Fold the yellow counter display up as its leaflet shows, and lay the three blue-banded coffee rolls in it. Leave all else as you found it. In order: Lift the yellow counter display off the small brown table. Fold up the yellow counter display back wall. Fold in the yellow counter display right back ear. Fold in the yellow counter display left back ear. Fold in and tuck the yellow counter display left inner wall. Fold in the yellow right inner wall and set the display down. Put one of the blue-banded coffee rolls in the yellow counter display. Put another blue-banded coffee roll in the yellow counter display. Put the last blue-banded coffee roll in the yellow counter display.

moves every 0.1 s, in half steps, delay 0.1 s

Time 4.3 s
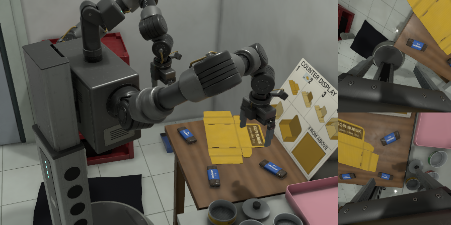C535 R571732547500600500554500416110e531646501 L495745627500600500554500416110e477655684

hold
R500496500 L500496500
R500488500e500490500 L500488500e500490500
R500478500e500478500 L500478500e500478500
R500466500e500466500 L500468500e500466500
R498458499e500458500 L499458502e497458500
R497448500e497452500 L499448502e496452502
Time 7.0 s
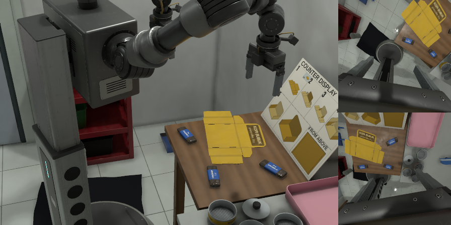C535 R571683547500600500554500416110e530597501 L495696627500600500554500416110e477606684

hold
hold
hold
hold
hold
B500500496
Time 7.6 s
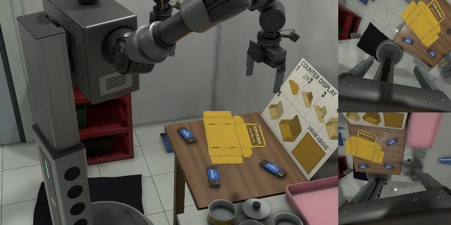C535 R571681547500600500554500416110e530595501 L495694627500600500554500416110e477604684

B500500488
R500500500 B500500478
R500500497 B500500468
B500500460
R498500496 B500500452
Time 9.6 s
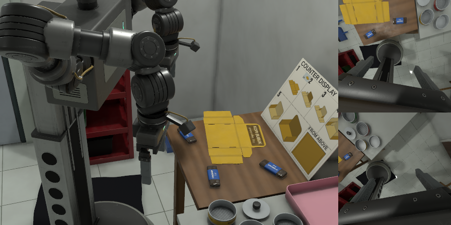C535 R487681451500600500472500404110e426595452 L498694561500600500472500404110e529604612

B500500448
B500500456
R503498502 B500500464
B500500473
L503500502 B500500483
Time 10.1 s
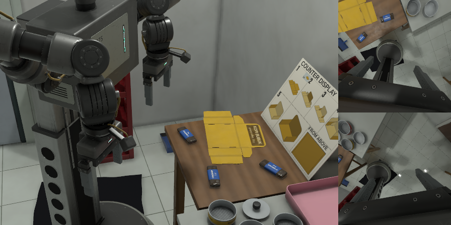C535 R461681442500600500455500411110e401595454 L491694548500600500455500411110e531604592

R503500502
L502500504
hold
hold
hold
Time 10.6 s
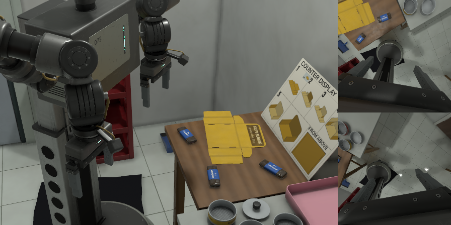C535 R457681441500600500452500412110e397595455 L490694547500600500452500412110e531604589

R498500499
hold
hold
hold
R516508512506502485500 L502508511506490512500
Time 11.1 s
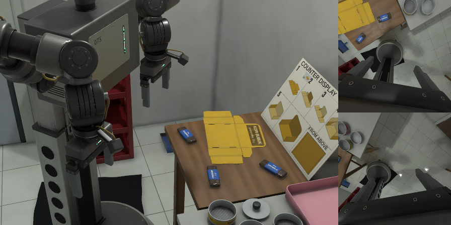C535 R457681441500600500452500412110e397595455 L490694547500600500452500412110e531604589

R533516522512502467497 L502518524512478524500
R554526535519502447500 L504530535522462538500
R570532544525504432489 L507536545528452546491
R583532553528504424500 L508538550536446549500
R589528558532504422492 L508536553540444547486
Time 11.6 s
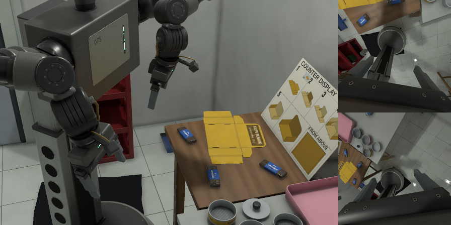C535 R467686447533594512455527415099e381614446 L491699553475596511474504403110e545617596

R594526561532502422500 L509534556544444542500
R596526565534502423489 L511530555546444539494
R600524571534502426500e501720506 L513528557550444537500
R603522573534502430488e528720523 L513528557552446533494
R605518580533504438500e562730543 L515528558555446530500
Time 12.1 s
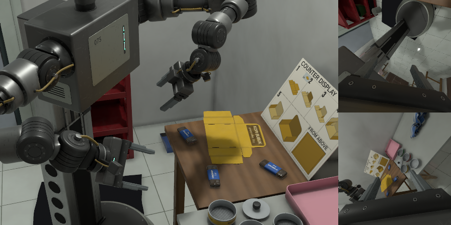C535 R490693463583547532486571431080e370668439 L493707567434572521516540410090e561643613

R604518581533504448487 L515526558556448529495
R599516585534504458500 L516524556556450529500
R593516586532506466489 L516524556558450530494
R590516591532510476500 L517524557560452529500
R587516591533514482500 L519526559560454529494
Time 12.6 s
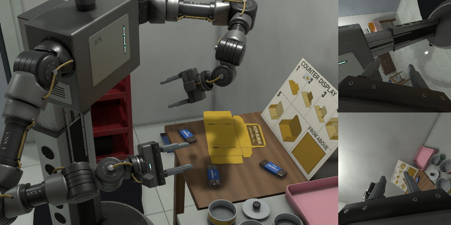C535 R516698483594497535519587454044e391720455 L497714582410542512533583455073e566664637

R585516594534516488500 L522526558560456529500
R581516596533520492500 L522526558562456531494
R575516600535524496500 L523526559562456533500
R569516598534524498500 L525528561561458535494
R555514580528522499500 L528528560560460537500
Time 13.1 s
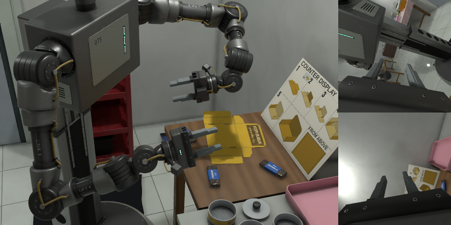C535 R538701507597479516524595479044e415746492 L503721596402514488512598518061e560679665

R541512560522518501500 L529530559560462539494
R520510530512510501500 L530530557559462541500
R506504509504504501500 L532532558558462543493
R498502499 L533534559556464546500
L535536560555466550494
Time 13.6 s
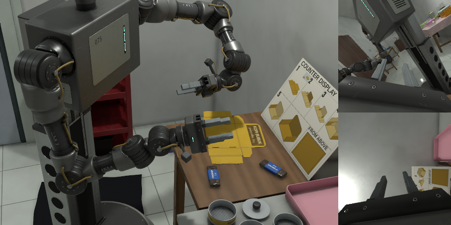C535 R547704520597477501522597491044e424751520 L511729612410495456466571561042e548685688

L539540561553466553500
L541542562551466555494
L544544562549468558500
L544546562546468559500
L546550559544468562500
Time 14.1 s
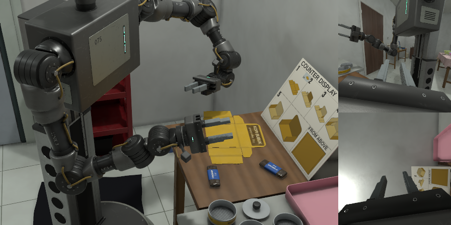C535 R547704520597478501522597491044e424751520 L522739628433484427425512566030e534689703

L547554557541470565500
L550558557538470567500
L553562556538470567500
L553566553536472569500
L553568549534472569500
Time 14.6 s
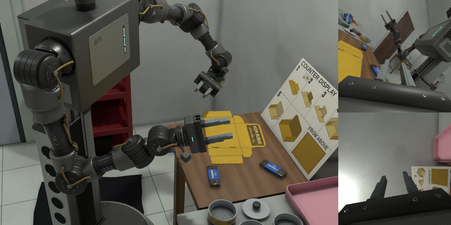C535 R547704520597478500522597491044e424751520 L534753644466486407424446536030e523698708

L556576546532472571500
L557582544532472571500
L560586539532474571500
L558588535532474568500
L550574527526478556500
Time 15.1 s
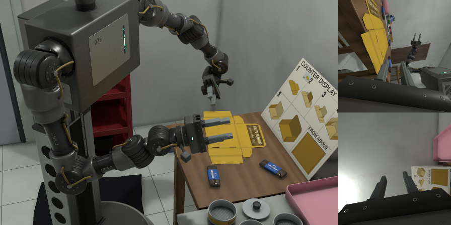C535 R547704520597478500522597491044e424751520 L549773657494503400469405500030e524709699

L537556517521484543500
L521532505513492522500
L508514499
hold
hold
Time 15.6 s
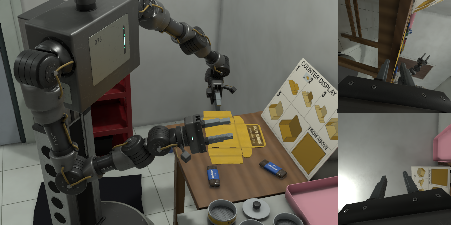C535 R547704520597478500522597491044e424751520 L556785662502517402501402483030e526716690

hold
hold
L499500487
L499500474500498500500
L501498458
L499498450
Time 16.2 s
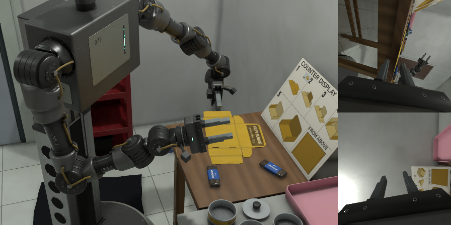C535 R547704520597478500522597491044e424751520 L557785659503518402500402482030e527716690

L500498453
L499498467
L499498484
L499498494
hold
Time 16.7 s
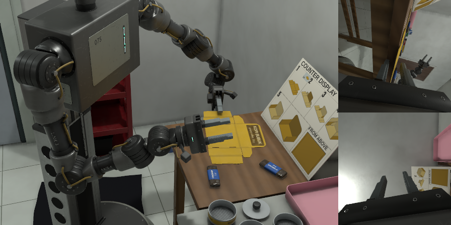C535 R547704520597478500522597491044e424751520 L557785650503518402500402482030e528718687

L500500500500500500470
L500500500
hold
hold
hold
hold
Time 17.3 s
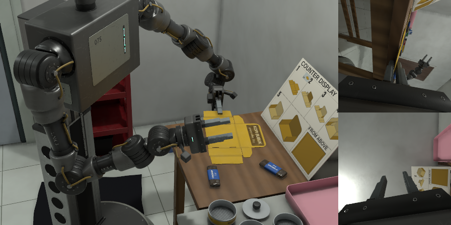C535 R547704520597478500522597491044e424751520 L557785650503517402500402483004e528718687

L500504500500500500500
hold
hold
hold
L499498502500500500500
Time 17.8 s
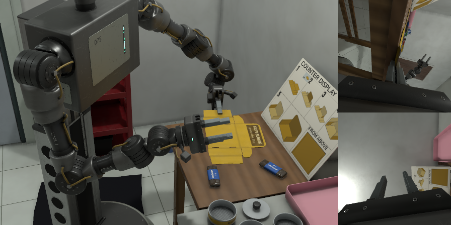C535 R546704520597478500522597491044e424751520 L556784650503516401500401484002e528718687

L499486504497500500500
L500460507492500501500
L498436509487500501500e488470546
L498418509483502500500e479464559
L500410507480502497500e468464564
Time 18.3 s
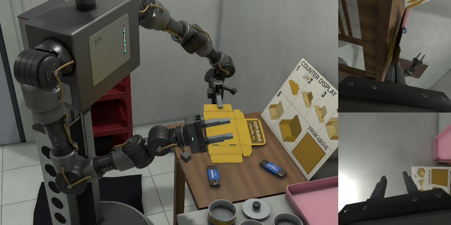C535 R547704520597478500522597491044e424751520 L556775651503510401501400490002e527714692

L503406492478504493500e468472554
L509404472475510489500e476478539
L514414441472516484500e491488518
L518426414472520477500e506494502
L520438398476522475500e519500484
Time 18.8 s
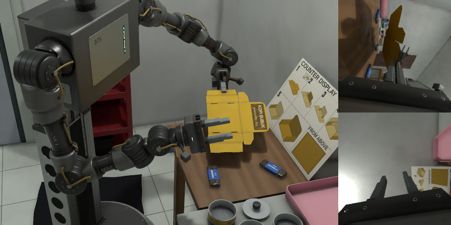C535 R546704520597478500522597491044e424751520 L559752643494488401492401512002e521708703

L524444393482520474500e532504469
R500500500 L524446389488516476500e532516459
L526448387494512478500e525524456
L524448386500508483500
L523448388505502489500
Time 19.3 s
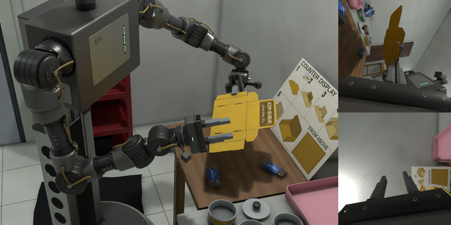C535 R547704520597478500522597491044e424751520 L564738616475480405475407526002e527710695

L522446389506496495500
L522444392506490499500
L523440391502488504500
L522438389497488508500
L522434389490488510500
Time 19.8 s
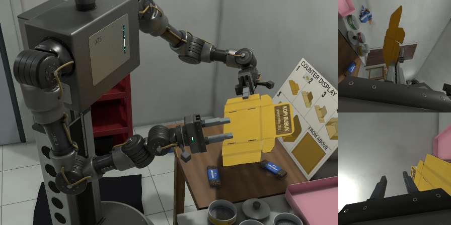C535 R547704520597478500522597491044e424751520 L570723587479484403471407521002e525723682

L520434391486488512500
L520434395482490511500
L519436400479490512500
L516448417481492509500
L511464441485494507500
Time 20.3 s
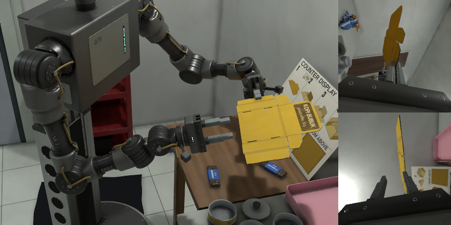C535 R547704520597478500522597491044e424751520 L575706561490470405478408532002e526733659

L506480468
hold
hold
hold
hold
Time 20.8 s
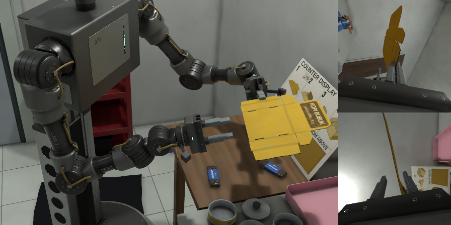C535 R547704520597478500522597491044e424751520 L576703556492465407479409536002e526734651

hold
R517498500
R536498502503500500500
R558494503
R572490503
R576486501
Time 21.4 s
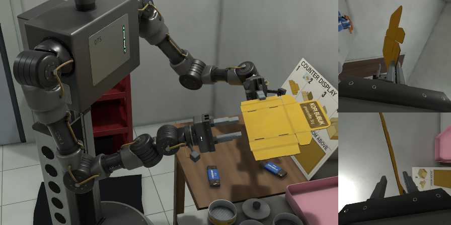C535 R555703520597477500523597492044e430750521 L576703556492465407479409536002e526734651

R569484501502500501478
R550486499
R533490499
R516496499
hold
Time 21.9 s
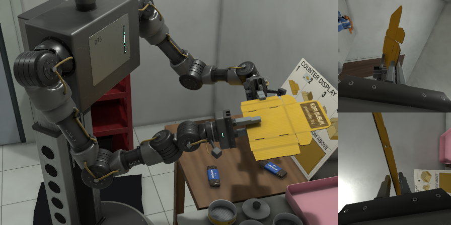C535 R569700521597478500522597493022e445745521 L576703556492465407479409536002e526734651

hold
R497498500500500500478
hold
R500500500
hold
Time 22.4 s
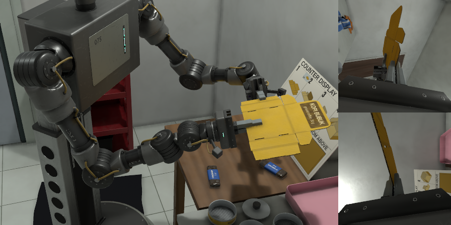C535 R569700521598478500522597493002e445745521 L576703556492465407479409536002e526734651

hold
hold
L498500499498500499515
hold
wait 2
L504498515514498501517
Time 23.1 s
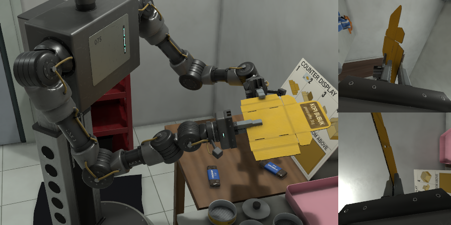C535 R569700520598478500522597493001e445745521 L576703555492464407479409536017e526734651

L512494544539492501500
R499498502491502498500 L530504557547490500500
R499496502477506498500 L550526547534492500500
R500498497467508501500 L576544518517496500497
R501500496464508501500 L595550488
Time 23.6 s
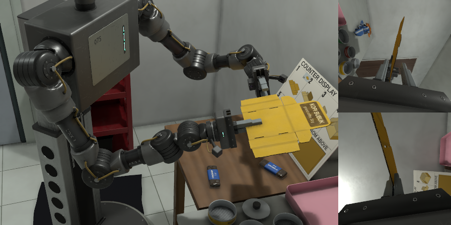C535 R569699521597477500523596485001e445745520 L582704565498490401478403511034e531728662

R501500496463508500500 L605546465501500498489
R501498498463508500500 L598538448500500500500
R500496500466508500500 L581526430500498500480
R497496500470506500500e501496478 L557514408
R498498499473506500500 L535498392
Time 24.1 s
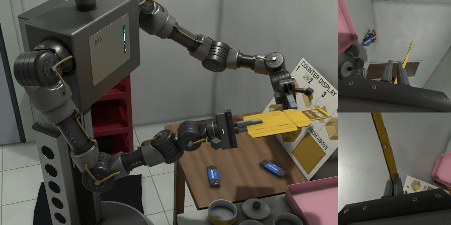C535 R569699520597478500520586454001e445745516 L606715555498491400478403510006e549711648

R498498496476506499500 L520482385500500500500
R498498499480504500500 L509466390
R499498502486502499500 L498450402
R499498502490502500500 L492442440
L494440495
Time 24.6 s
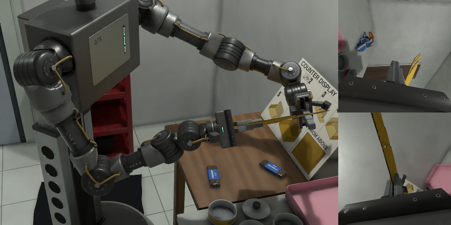C535 R569699520597478501518575437001e446744512 L611710528498490401478403510000e556697623

L493442537
L484446553
L468448551
L448452547
L432462539e464562553
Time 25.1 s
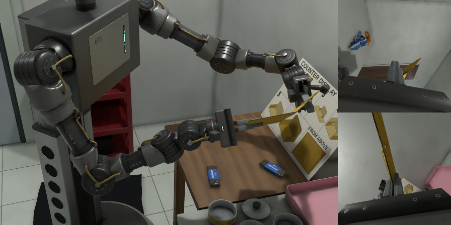C535 R569698520597477501518574435001e446744512 L607695534498491400478403509000e553705632

L419476532
L416490523
L426500513
L437508501
L446514495
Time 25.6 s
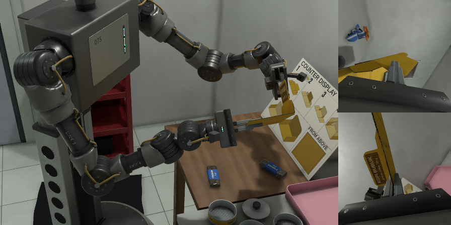C535 R569698520597478501518574435001e446744511 L589690542499491400478403509000e542721643

L458516494
L468516494
L479510495
hold
hold
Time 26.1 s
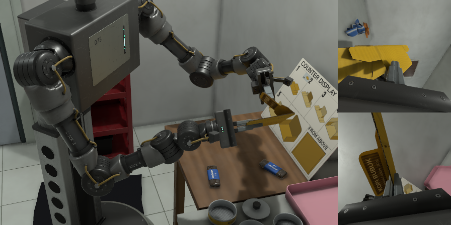C535 R569699520598478501517574435001e446744511 L579694541498491400478403510000e536727643

hold
R502500501483506500500 L527484517
R503500500463510500500 L552468533
R503500500448512499500 L565458540
R500500500444512499500 L556462531
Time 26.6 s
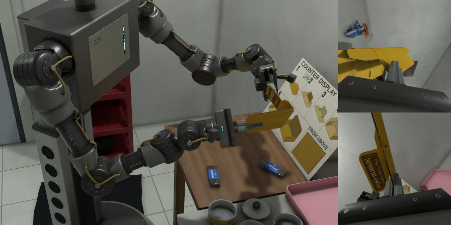C535 R569699520598478500515566426001e446744510 L584691544498490400478403510000e539724645

R498500499438514499500 L543462519498500499500
R498498499436516500500 L525464506
R500498500431516499500 L512464504
R500500500428516500500e506486465 L506464509
R499500502431516499500 L502468511
